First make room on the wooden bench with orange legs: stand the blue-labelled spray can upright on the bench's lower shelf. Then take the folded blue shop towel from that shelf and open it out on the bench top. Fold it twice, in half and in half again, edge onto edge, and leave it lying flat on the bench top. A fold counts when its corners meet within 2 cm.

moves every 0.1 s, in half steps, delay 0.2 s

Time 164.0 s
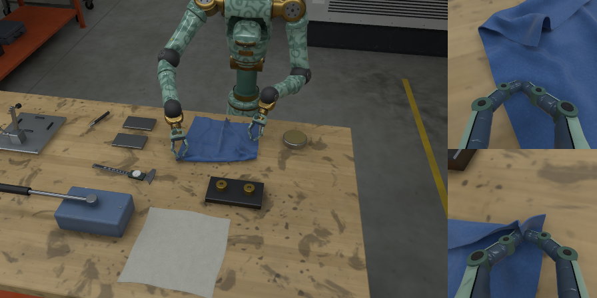C542 R462734499519566427402511484000t500496595i500505595e446687590 L527732521465574443415500553000t500504595i500496597e580708596

L489496498496490503500t500517501i500484501
L485496495496486503500t500517501i500482501
L482494493494484503500t500511500i500487500
L482494493494482503500t500504500
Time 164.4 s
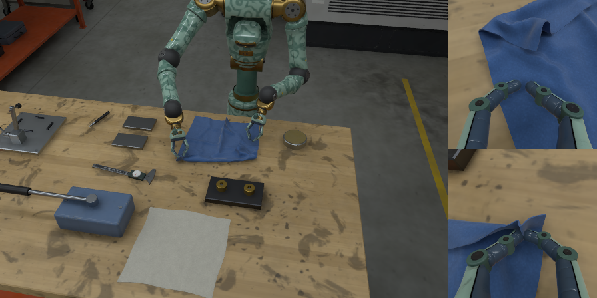C542 R462734499519566427402511484000t500496595i500505595e446687590 L526731520467573441413500549009t500511596i500491597e577709596

L482494493494484503500i500498499
L484494493496486501500t500499500
L488498488498490500500i500501500
L491502485i500501500
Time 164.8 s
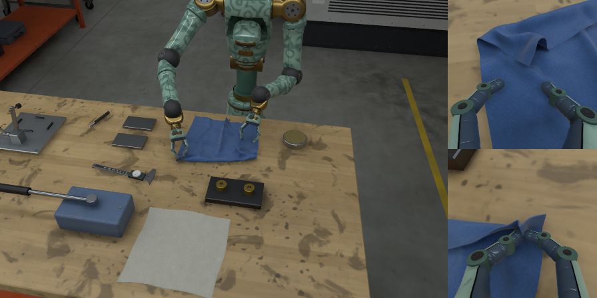C542 R462734499519566427402511484000t500496595i500505595e446687590 L522730518473570434408500538032t500522596i500479597e570710597

L495504483
L497506482t500499501
L497506482i500501500
L495504483
